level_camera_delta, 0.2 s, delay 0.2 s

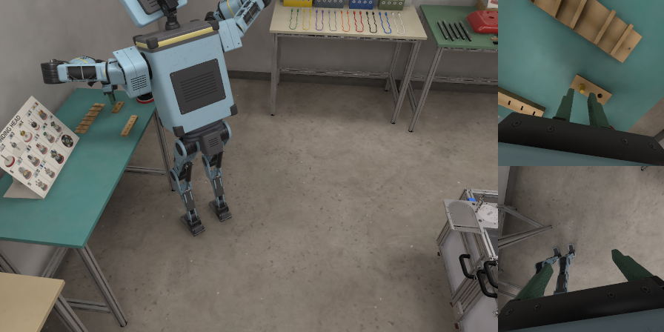R -230 1115 2123, -1 100 -1, 84 1 55, 110. L -778 1217 1795, 0 100 0, -17 0 99, 26. Base. Camera 2107, -1 70 72, 100 2 0

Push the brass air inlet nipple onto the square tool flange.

R500500500 L501524503499500501500 B500500500
